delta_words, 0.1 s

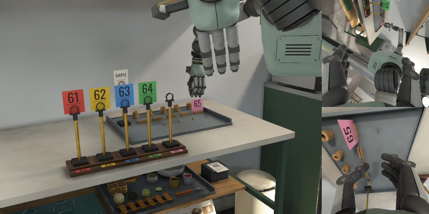R 154 386 1635, -13 99 -9, 42 -2 -91, 28, tips 0 -24 145, 23 22 147, 0 22 146, -23 23 146. L 100 32 636, 17 47 86, -9 -87 49, 126, tips 0 76 145, 23 -74 147, 0 -74 147, -23 -74 147. Base. Camera 527, -1 27 96, 100 3 0

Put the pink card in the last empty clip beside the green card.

R right 22 down 7 away 37 tipaway 1 ccw 1 open 1t500500500i500500500m500501500r500501500 L right 0i500500500m500500500r500500500 B500500500
